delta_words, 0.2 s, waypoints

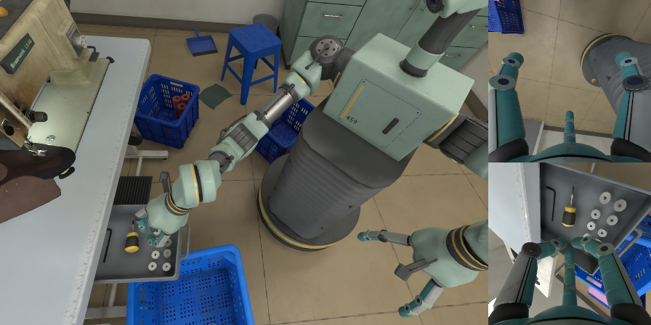R -176 617 166, -53 83 -17, 84 49 -25, 12, tips 0 -13 147, 11 6 147, -14 8 147. L 364 485 74, 0 100 0, -74 0 67, 142, tips 0 82 147, 71 -41 147, -71 -41 147. Camera 734, 8 85 52, 100 -10 0

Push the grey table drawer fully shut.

R right 26 up 1 away 1 tipaway 2 ccw 2 tipleft 7 close 9t500505500i496498500m505497500 L right 0 tipaway 0
